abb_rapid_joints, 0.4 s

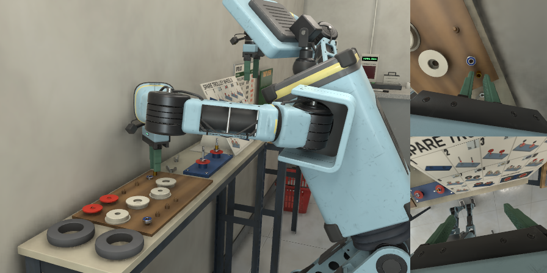R joints 17 128 44 113 -45 96 -135, 365 -300 285, 0 0 -100, 0 -100 0, 110. L joints 126 34 -98 95 -85 86 -69, 535 158 29, 0 0 -100, 77 -64 0, 22. Torso joints 382. Base. Camera -41 1190 421, 36 -90 -24, -93 -38 2
T_ROB_R: MoveAbsJ [16.8,128.5,43.6,113.2,-44.6,96.2,-135.0], vmax, fine, tool0;
T_ROB_R: g_MoveTo 110.0;
T_ROB_L: MoveAbsJ [125.8,33.8,-97.6,95.5,-84.5,85.7,-69.0], vmax, fine, tool0;
T_ROB_L: g_MoveTo 21.7;
Set_torso [382.3];
Set_base [0.0,0.0,0.0];

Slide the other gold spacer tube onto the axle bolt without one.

T_ROB_R: MoveAbsJ [16.7,128.4,43.5,113.4,-44.7,96.0,-135.0], vmax, fine, tool0;
T_ROB_L: MoveAbsJ [124.4,33.8,-97.9,95.5,-85.7,84.7,-68.9], vmax, fine, tool0;
Set_torso [383.4];
Set_base [-0.2,0.1,0.0];
